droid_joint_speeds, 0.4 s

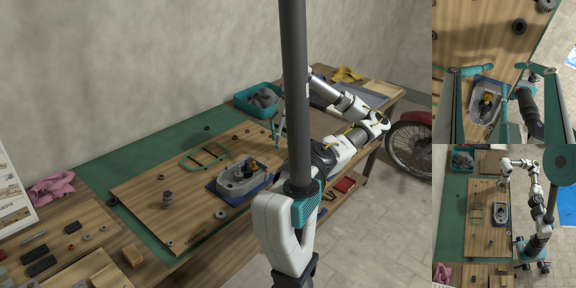R joints 120 106 -78 122 -78 115 37, 313 -451 117, 2 1 -100, -95 32 -1, 56, tips 0 -35 199, 30 17 199, -30 17 200. Torso joints 180. Base. Camera -138 632 872, 48 -67 -56, -80 -60 3

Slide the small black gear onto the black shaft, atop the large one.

[-0.78, 0.32, 0.30, -0.29, -0.10, -0.42, -0.87, 0.68, 0.000, 0.000, 0.000, 0.000, 0.000, 0.000, 0.000, 0.000, 0.000, 0.001, 0.000, 0.000, 0.000]
